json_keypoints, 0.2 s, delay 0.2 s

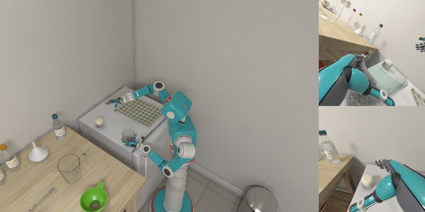R 449 -321 213, 63 43 -64, 56 -83 0, 63, tips 10 -19 75, 14 82 75, 3 82 76, -8 82 73, -19 79 59. L 342 -159 74, 26 -97 0, -97 -26 0, 63, tips 10 20 75, 13 -77 79, 2 -76 80, -8 -77 77, -18 -73 64. Camera 400 939 1322, -17 -73 -66, -98 18 5
{"right": {"points": [373.0, -372.6, 290.2, 425.7, -286.7, 212.7, 472.4, -355.8, 212.9], "thumb": [10.3, -19.3, 74.7], "index": [13.7, 81.5, 75.0], "middle": [2.5, 81.8, 75.5], "ring": [-8.1, 82.4, 73.0], "little": [-19.4, 78.9, 58.9]}, "left": {"points": [311.4, -43.0, 73.6, 301.8, -169.6, 73.6, 382.5, -148.3, 73.6], "thumb": [10.3, 19.8, 74.5], "index": [13.4, -77.1, 78.6], "middle": [2.4, -76.3, 79.5], "ring": [-8.2, -77.1, 76.8], "little": [-18.1, -73.2, 64.4]}}

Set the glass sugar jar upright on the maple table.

{"right": {"points": [373.0, -372.8, 290.1, 425.7, -287.1, 212.5, 472.4, -356.2, 212.8], "thumb": [10.2, -20.3, 74.7], "index": [13.7, 81.7, 74.9], "middle": [2.5, 81.9, 75.5], "ring": [-8.2, 82.2, 73.0]}, "left": {"points": [311.4, -43.1, 73.7, 301.7, -169.7, 73.6, 382.4, -148.4, 73.7], "thumb": [10.1, 17.3, 75.7], "index": [13.4, -67.1, 82.9], "middle": [2.4, -76.5, 78.8], "ring": [-8.2, -68.5, 80.7], "little": [-18.1, -67.9, 67.6]}}
